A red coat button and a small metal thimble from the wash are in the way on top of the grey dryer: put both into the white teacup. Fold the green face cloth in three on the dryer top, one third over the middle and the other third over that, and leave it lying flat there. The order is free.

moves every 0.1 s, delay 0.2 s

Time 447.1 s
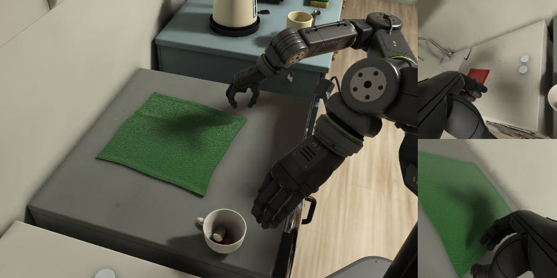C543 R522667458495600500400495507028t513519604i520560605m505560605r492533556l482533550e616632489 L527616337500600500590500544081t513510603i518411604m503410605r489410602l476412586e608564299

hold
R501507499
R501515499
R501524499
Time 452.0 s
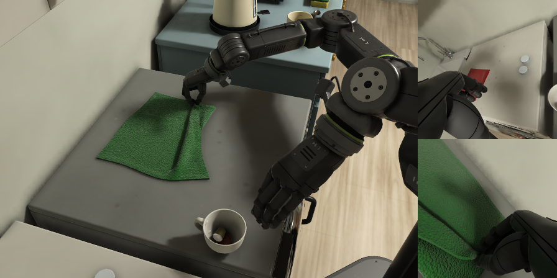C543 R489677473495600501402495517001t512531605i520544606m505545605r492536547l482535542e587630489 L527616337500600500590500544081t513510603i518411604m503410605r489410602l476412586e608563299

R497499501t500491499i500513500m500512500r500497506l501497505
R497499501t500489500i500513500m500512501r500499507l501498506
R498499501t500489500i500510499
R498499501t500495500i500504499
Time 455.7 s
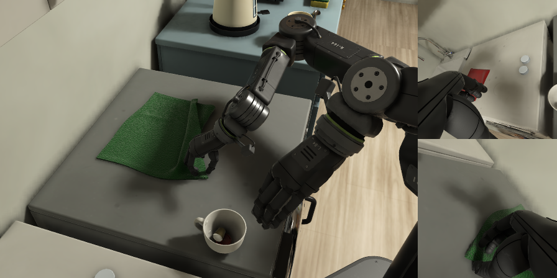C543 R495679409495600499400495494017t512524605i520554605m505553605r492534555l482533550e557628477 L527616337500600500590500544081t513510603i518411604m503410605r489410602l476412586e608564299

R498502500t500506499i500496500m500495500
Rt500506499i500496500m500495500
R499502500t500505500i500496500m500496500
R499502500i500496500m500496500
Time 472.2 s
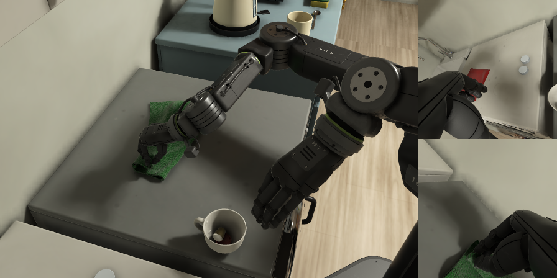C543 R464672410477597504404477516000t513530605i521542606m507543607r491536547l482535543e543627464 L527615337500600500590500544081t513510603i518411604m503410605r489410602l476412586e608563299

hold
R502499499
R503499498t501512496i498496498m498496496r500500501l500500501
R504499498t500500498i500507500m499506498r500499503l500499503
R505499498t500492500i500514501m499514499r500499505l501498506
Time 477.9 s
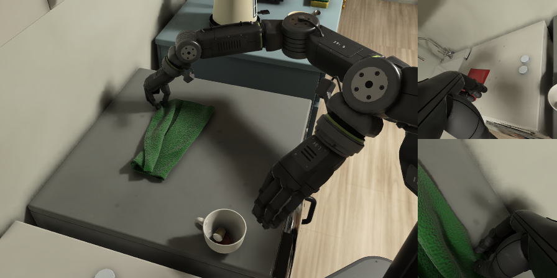C543 R462679473500600500401500487003t512525604i521541605m507541606r491534553l482533548e559627478 L527615337500600500590500544081t513510603i518411604m503410605r489410602l476412586e608563299

R512476501500505504500t502517495i497492497r500500498l500500498
R519474501500505505500r500500498e522501512 Le500500501
R523475501500505505500r500500498l500500498
R528478500500505505500i498492497m497489495r500501498
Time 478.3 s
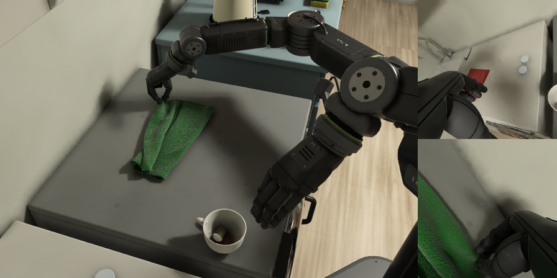C543 R464674474496600500400496492002t512527604i520541605m507541606r492533551l482533545e563627480 L527616337500600500590500544081t513510603i518411604m503410605r489410602l476412586e608563299

R532481500500506504500t503516495r500501498l500501499
R536484498500506504500m497489494l500501499
R539488497500506505500t502517495r500501499
R539495495500506505500r500501499l500501499
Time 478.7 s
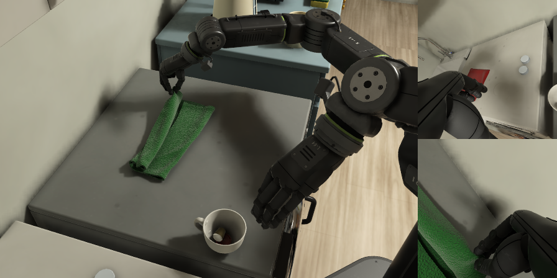C543 R474666474490599501401490499001t512527604i521539605m507541607r492534548l482534544e574628485 L527616337500600500590500544081t513510603i518411604m503410605r489410602l476412586e608563299

R538502493500506505500
R534510492500507505500r500501499e533506505
R529517491499507505500e528509503
R522524492499507505500e522507502
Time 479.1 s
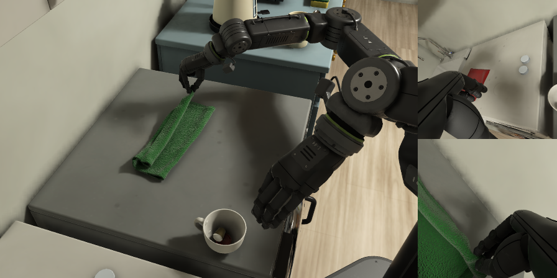C543 R487665472483599503402483507000t510527604i521539604m505541607r492535547l482535543e588629489 L527615337500600500590500544081t513510603i518411604m503410605r489410602l476412586e608563299

R515526494499506505500e516507501
R509519496500504504500
hold
R503503499
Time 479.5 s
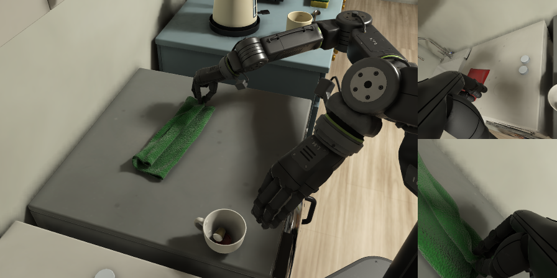C543 R494673470477597504404477515000t510528604i521539604m505542607r492536547l482535543e597631490 L527615337500600500590500544081t513510603i518411604m503410605r489410602l476412586e608563299

hold
hold
R502499499
R503499498t503511496i498499499m500495495r500500501l500500501
R504499498t503501499i500509501m501507498r500499503l501498505
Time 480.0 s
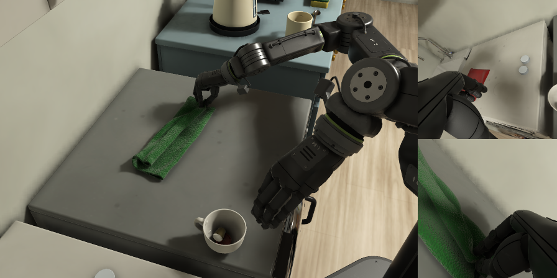C543 R494675469476597504404476516000t510528604i521539604m505542607r492536547l482535543e598632490 L527616337500600500590500544081t513510603i518411604m503410605r489410602l476412586e608563299

R505499498t502494500i500516501m500515498r500498507l500499505
R505499498t502492501i500516501m500514499r500499504l501498506
R505499498t501492501i499514500m500511500l500499503
R505499498t501496500i499506499m500504500r500500502l500499502
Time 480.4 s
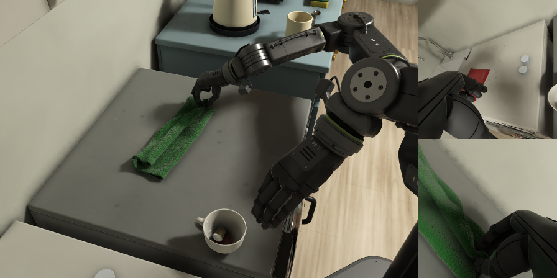C543 R496675469476597504404476516016t512524604i521552606m505554605r492534552l482533548e599632490 L527616337500600500590500544081t513510603i518411604m503410605r489410602l476412586e608563299

R505499498t500499500r500499502l500500501
R507501497i500499500r500500502
R510502496r500500502
R514502494
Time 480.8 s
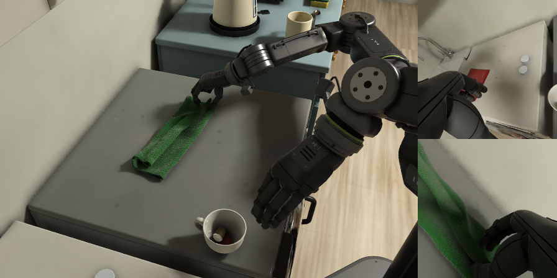C543 R497675468476597504404476516025t513520604i520558605m505558605r492534554l482533550e600632490 L527616337500600500590500544081t513510603i518411604m503410605r489410602l476412586e608563299

R517501493
R518500492
R519497492
R516489492
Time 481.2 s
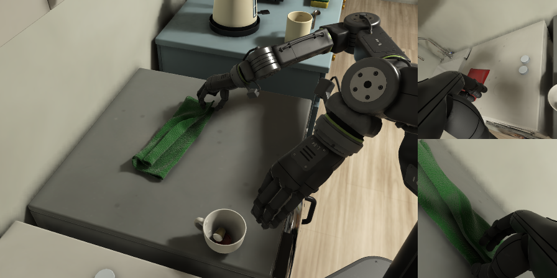C543 R501676466476597504404476516025t513521605i520558605m505558605r492534556l482533550e603633490 L527616337500600500590500544081t513510603i518411604m503410605r489410602l476412586e608563299

R512478494t500498500i500503500m500502500
R508466496499500497500t500492500i500508500m500508500e501493500
R505457498499500495500t500487500i500514500m500513500e496490501
R502453499499500493500t500483500i500517500m500517500e487490501
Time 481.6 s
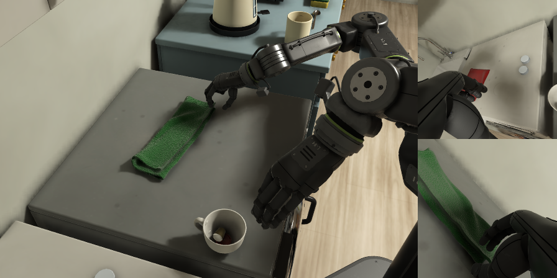C543 R506671464476597504404476516027t512520605i520559605m505559605r492534556l482533550e608632490 L527616337500600500590500544081t513510603i518411604m503410605r489410602l476412586e608563299

R499454500499500492500t500481500i500518500m500518500e481491501
R497460501499500491500t500481499i500517499m500518500e477491501
R496468501498500491500t500486498i500512499m500514500e479488500 Le500498501
R498481501e486490500 Le498502498
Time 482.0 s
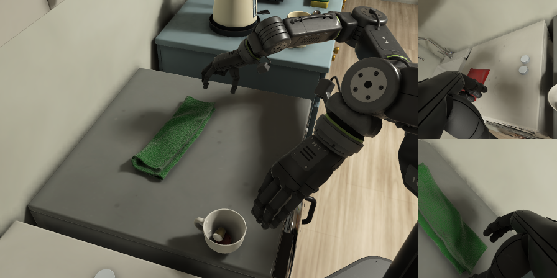C543 R507655464485599503403485517067t512500605i520579606m505579606r492534556l482533550e605629490 L527615337500600500590500544081t513510603i518411604m503410605r489410602l476412586e608564299

Ri500502499
hold
R501498499
hold
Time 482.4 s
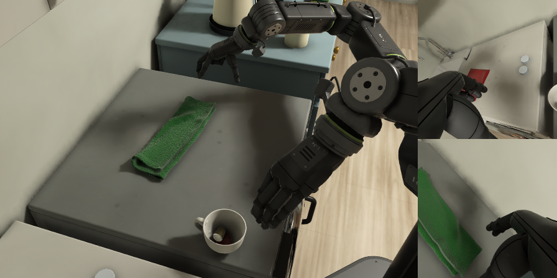C543 R506649464492600501402491517080t512489603i520588605m505590606r492534556l482533550e600626490 L527616337500600500590500544081t513510603i518411604m503410605r489410602l476412586e608564299

hold
Ri500504499
hold
hold
hold
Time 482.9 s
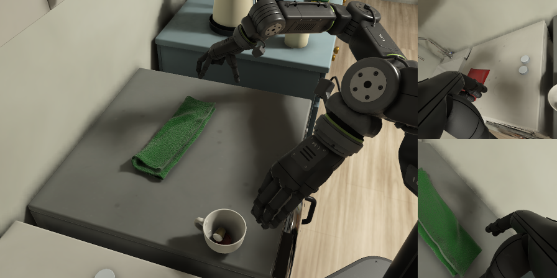C543 R506649464491600501402491517080t512489603i520586605m505590606r492534556l482533550e599626490 L527616337500600500590500544081t513510603i518411604m503410605r489410602l476412586e608564299

hold
hold
hold
hold
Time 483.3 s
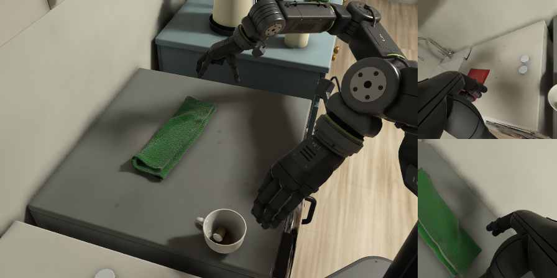C543 R506649464491600501402491517080t512489603i520589605m505590606r492534556l482533550e599626490 L527616337500600500590500544081t513510603i518411604m503410605r489410602l476412586e608564299

hold
hold
hold
hold
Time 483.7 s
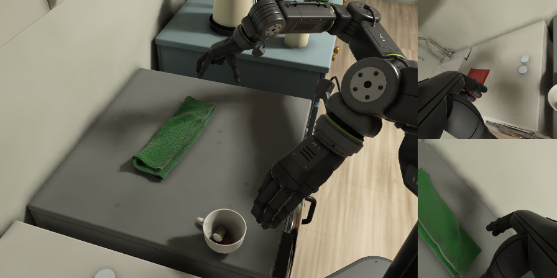C543 R506649464491600501402491517080t512489603i520589605m505590606r492534556l482533550e599626490 L527616337500600500590500544081t513510603i518411604m503410605r489410602l476412586e608564299

done
